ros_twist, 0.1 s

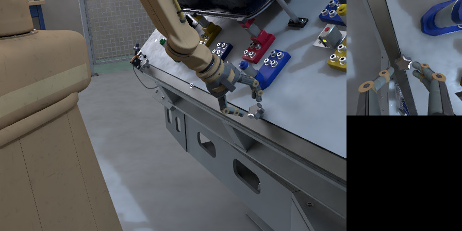R 312 -428 771, 53 -46 -71, 40 -61 69, 35, tips 0 -27 122, 10 22 123, -10 23 123. Camera -496 -622 1061, 84 41 -35, 41 -91 -8

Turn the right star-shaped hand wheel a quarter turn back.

twist: {linear: {x: -0.083, y: 0.074, z: 0.123}, angular: {x: 0.00, y: 0.00, z: 0.00}}
gripper: {position: 0.055}
thumb: {thumb_x: 0.000, thumb_y: -0.054, thumb_z: 0.000}
index: {index_x: 0.000, index_y: 0.072, index_z: 0.000}
middle: {middle_x: 0.000, middle_y: 0.055, middle_z: 0.000}
